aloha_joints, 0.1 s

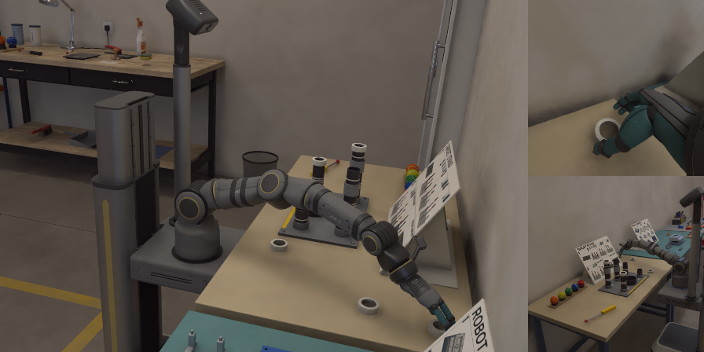R joints 4 64 -43 44 46 31 32, 730 -239 33, 49 20 -85, 50 -86 9, 64, tips 13 1 105, 18 77 105, 3 77 105. Torso joints 356. Base. Camera 596 -1254 701, -25 90 -36, 96 28 5
[0.076, 1.109, -0.743, 0.765, 0.798, 0.546, 0.561, 0.79, 0.013, 0.001, 0.105, 0.018, 0.077, 0.105, 0.003, 0.077, 0.105, 0.356, 0.000, 0.000, 0.000]

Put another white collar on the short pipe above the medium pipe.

[0.074, 1.122, -0.723, 0.789, 0.806, 0.508, 0.543, 0.80, 0.013, 0.001, 0.105, 0.018, 0.077, 0.105, 0.003, 0.077, 0.105, 0.356, 0.000, 0.000, 0.000]
